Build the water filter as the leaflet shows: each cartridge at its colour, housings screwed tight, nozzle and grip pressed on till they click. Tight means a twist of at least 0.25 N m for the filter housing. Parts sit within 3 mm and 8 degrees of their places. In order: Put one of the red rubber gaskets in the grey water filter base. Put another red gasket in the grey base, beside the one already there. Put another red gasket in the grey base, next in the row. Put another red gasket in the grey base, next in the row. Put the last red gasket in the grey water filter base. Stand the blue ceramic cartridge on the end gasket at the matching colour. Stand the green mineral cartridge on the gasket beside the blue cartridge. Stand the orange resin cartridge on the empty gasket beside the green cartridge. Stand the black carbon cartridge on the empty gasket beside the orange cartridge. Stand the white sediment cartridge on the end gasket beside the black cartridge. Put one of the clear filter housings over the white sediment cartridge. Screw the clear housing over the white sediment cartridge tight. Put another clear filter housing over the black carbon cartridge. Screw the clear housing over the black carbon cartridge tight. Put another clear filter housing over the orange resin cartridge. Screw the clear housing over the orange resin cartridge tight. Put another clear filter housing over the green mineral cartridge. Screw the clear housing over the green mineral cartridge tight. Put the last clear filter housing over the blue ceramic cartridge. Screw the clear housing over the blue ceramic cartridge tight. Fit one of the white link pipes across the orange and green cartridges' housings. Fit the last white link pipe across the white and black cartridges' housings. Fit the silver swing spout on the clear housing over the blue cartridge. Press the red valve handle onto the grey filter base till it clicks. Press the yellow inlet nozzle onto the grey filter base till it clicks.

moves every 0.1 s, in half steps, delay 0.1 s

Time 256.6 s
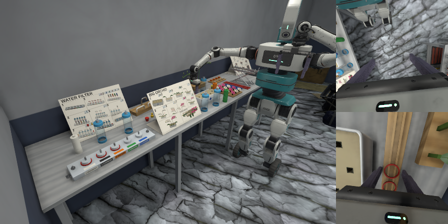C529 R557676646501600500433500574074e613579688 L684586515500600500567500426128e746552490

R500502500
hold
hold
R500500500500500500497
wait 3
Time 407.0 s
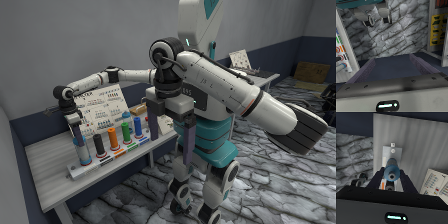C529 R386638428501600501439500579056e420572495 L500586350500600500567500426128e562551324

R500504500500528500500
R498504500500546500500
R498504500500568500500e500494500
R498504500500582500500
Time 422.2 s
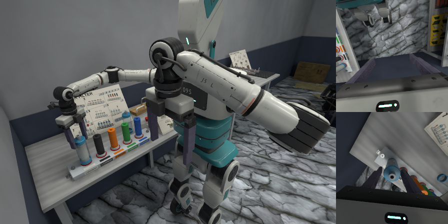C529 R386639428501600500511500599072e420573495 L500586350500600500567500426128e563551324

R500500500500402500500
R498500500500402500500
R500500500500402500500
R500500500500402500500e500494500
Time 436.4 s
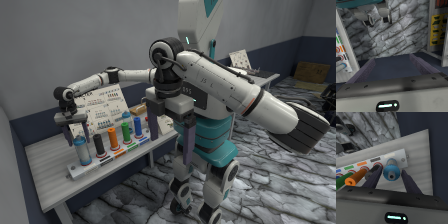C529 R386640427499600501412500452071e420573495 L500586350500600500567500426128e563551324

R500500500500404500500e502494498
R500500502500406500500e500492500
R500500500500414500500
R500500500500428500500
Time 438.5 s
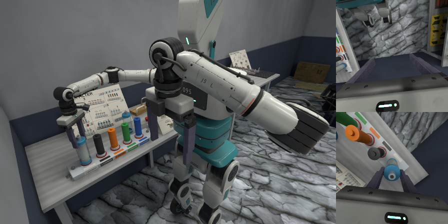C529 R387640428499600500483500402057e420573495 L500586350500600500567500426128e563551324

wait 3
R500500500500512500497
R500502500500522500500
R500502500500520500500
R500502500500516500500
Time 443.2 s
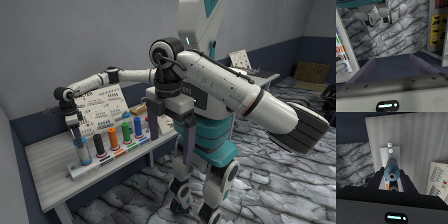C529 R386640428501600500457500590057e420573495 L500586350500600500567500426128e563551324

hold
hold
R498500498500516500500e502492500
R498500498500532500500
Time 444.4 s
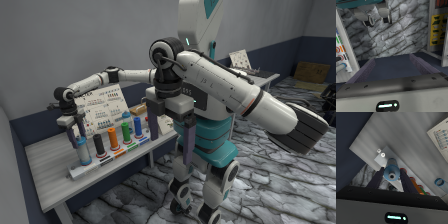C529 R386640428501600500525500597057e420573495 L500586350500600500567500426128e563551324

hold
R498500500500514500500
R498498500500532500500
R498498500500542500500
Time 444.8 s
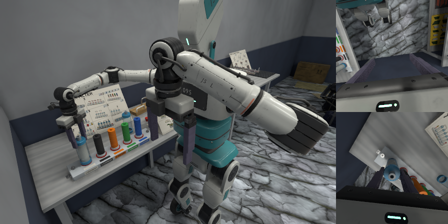C529 R386640428501600499534500594057e420573495 L500586350500600500567500426128e563551324

R498498500500546500500
R498500500500546500500
R498500500500546500500
R498500500500542500500
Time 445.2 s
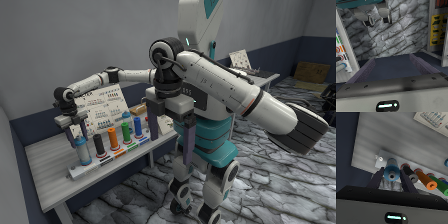C529 R386640428501600499564500577057e420573495 L500586350500600500567500426128e563551324

R498500500500534500500
R498500500500520500500
hold
hold
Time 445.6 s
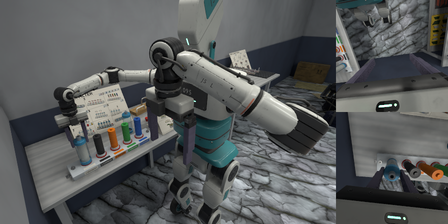C529 R386640428500600499579500562057e420573495 L500586350500600500567500426128e563551324

R498498500500516500500
R498498500500532500500
R498498500500540500500
R498498500500544500500e500492498
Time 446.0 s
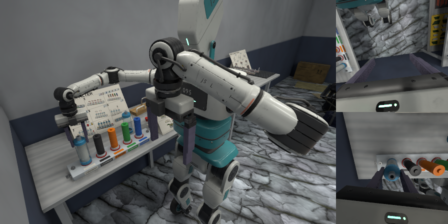C529 R386640428500600499588500548057e420573495 L500586350500600500567500426128e563551324

R498498500500548500500
R498498500500546500500
R498498500500542500500
R498498500500536500500
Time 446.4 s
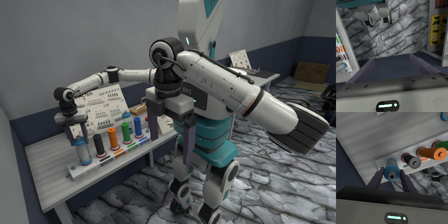C529 R386640428500600499599500515057e420572495 L500586350500600500567500426128e563551324

R498498502500520500500
hold
hold
R498498500500500500514
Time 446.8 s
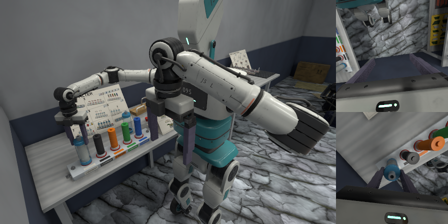C529 R386640428500600499600500502057e420572495 L500586350500600500567500426128e563551324

hold
hold
hold
hold
hold
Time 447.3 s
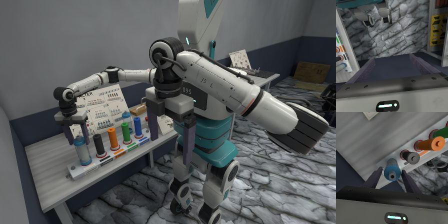C529 R386640428500600499600500502071e420572495 L500586350500600500567500426128e563551324

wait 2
R502500500500478500500
R502500500500454500500
R500500502500436500500
R498500502500422500500
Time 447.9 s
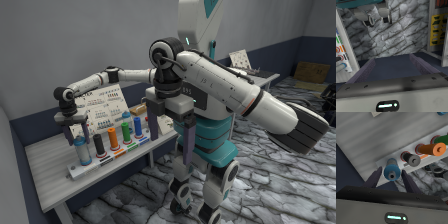C529 R386640428500600499597500525071e420573495 L500586350500600500567500426128e563551324

R500502500500412500500
R500500498500406500500
R500500498500402500500
R500500500500402500500e500494498
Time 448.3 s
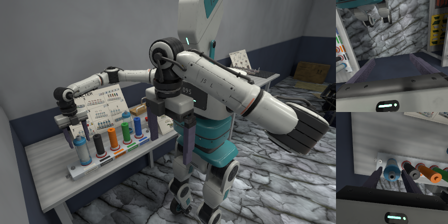C529 R386640428501600499559500581071e420573495 L500586350500600500567500426128e563551324

R500500500500402500500
R500498500498402500500
R500500500500402500500
R498500500500404502500
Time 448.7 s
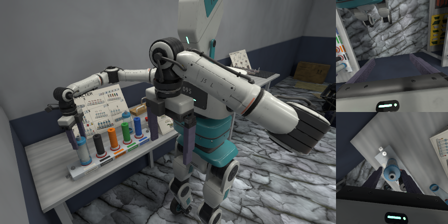C529 R386640428501600500487500599071e420573495 L500586350500600500567500426128e563551324

R500500500500404500500
R500500500500402500500
R500500500500402500500
R500500500500402500500
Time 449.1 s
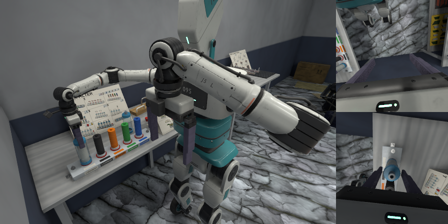C529 R386640428500600501423500563071e420573495 L500586350500600500567500426128e563551324

R500500500500402500500
R500500500500402500500e502494500
R500500500500404500500
R500500500500404500500
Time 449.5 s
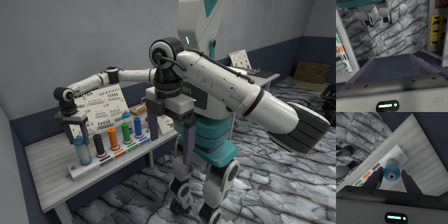C529 R386640427500600501400500493071e420573495 L500586350500600500567500426128e563551324

R500500500500404498500
R500500500500406498500
R500500500500412500500
R500500500500426502500
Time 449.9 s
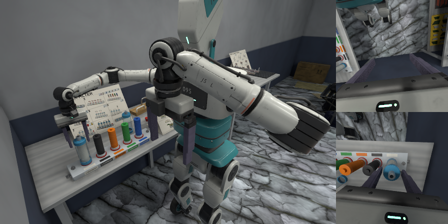C529 R387640428500600500430500429071e420573495 L500586350500600500567500426128e563551324

R500500500500458500500
R500500500500486500500
hold
hold
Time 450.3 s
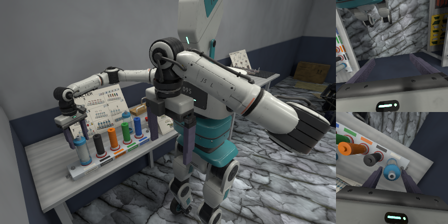C529 R387640428499600500452500412071e420573495 L500586350500600500567500426128e563551324

R500500500500500500497
hold
hold
R500500500500500500497
hold
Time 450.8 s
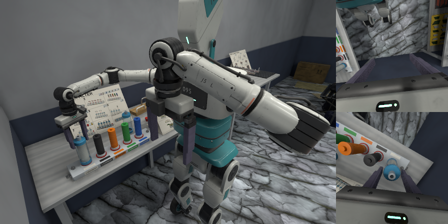C529 R387640428499600500452500412065e420573495 L500586350500600500567500426128e563551324

R500500500500500500497
hold
R500500500500502500497
hold
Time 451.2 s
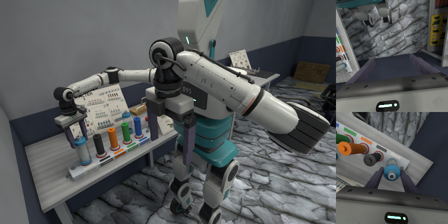C529 R387640428499600500452500412059e420573495 L500586350500600500567500426128e563551324

R500500500500500500497
hold
R500500500500500500497
hold
R500500500500500500497
R500500500500500500497
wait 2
R500500500500520500500
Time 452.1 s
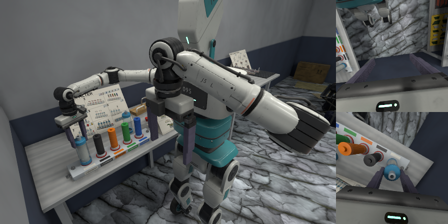C529 R387640428499600500452500413056e420573495 L500586350500600500567500426128e563551324

R500500498500542500500
R500500498500552500497
R500500498500556500500
R500500498500554500500e502494500
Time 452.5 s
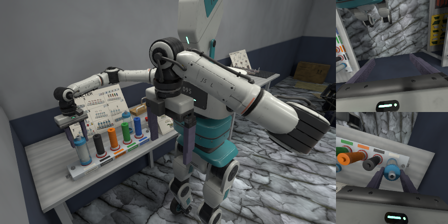C529 R387640428499600501427500432056e420574495 L500586350500600500567500426128e563551324

R500500498500546500500e500492498
R500500498500526500500
hold
hold
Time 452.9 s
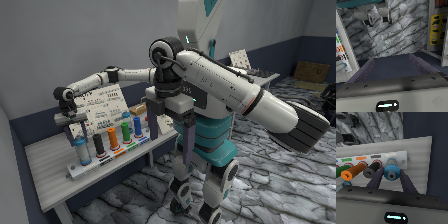C529 R387640428500600501411500455056e420573495 L500586350500600500567500426128e563551324

R500500498500520500500
R500500498500542500500
R500500498500552500500
R500500498500558500500
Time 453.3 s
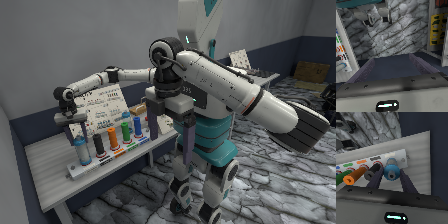C529 R387640428500600501404500473057e420573495 L500586350500600500567500426128e563551324

R500500498498558500500
R498500500500548500500
R498500500500530500500
hold
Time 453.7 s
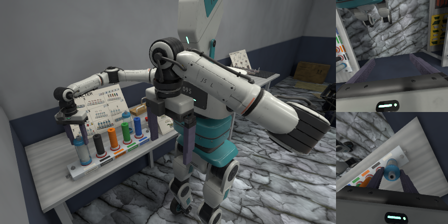C529 R386640427501600501400501508057e420573495 L500586350500600500567500426128e563551324

hold
R500500502500504500517
hold
hold
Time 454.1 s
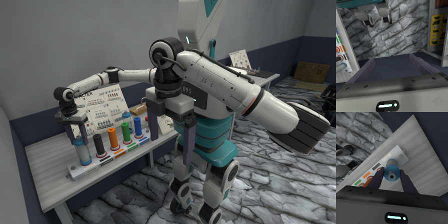C529 R386640427500600500401500511060e420573495 L500586350500600500567500426128e563551324

R500500500
hold
hold
R500480500e500502498 Le496508502
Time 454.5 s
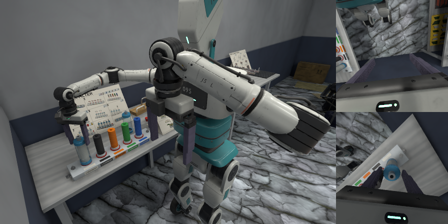C529 R386640427500600500401500512074e420573495 L500586350500600500567500426128e563551324

R500458500
R500440500500500500506
R502430504
R511434523502506500500
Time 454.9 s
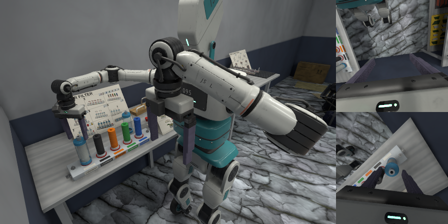C529 R386628428500600500401500512080e420570495 L500586350500600500567500426128e562551324

R522446546502512500496
R532472567500516500500
R540494578500520500500
R542504581500522498507
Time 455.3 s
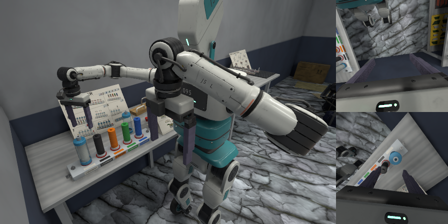C529 R393621441499600500403499524076e424569509 L500586350500600500567500426128e562552324

R542506581500522498500
R543506583502520498500
R543504583502520498500
R543504583502522498500
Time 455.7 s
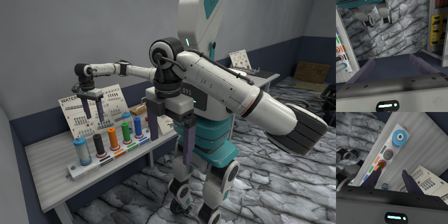C529 R402622460499600500408499539077e432572528 L500586350500600500567500426128e562552324

R543504583500522498500
R543504583500520498500
R543504583502520498500
R542504581502522498500e566518558
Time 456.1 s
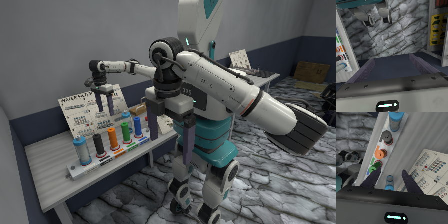C529 R412622478500600500416500554077e446574544 L500586350500600500567500426128e562552324

R542502581502522498500e573524553
R542502581500520498500
R542506581500520498500e585508548
R542508577502520498500e590492545
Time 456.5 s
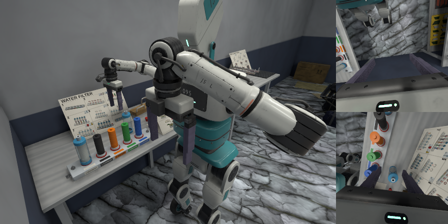C529 R421623497500600500426501567077e464578556 L500586350500600500567500426128e562552324

R537512570502518500500e587478536
R526526549502512500500e571476523
R514538529500506500500e546484512
R504538514e523494505
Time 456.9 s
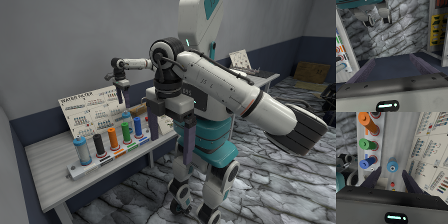C529 R427629508500600500433500574077e480574561 L500586350500600500567500426128e562552324

R501530506e508498501
R500516500
hold
R500500500
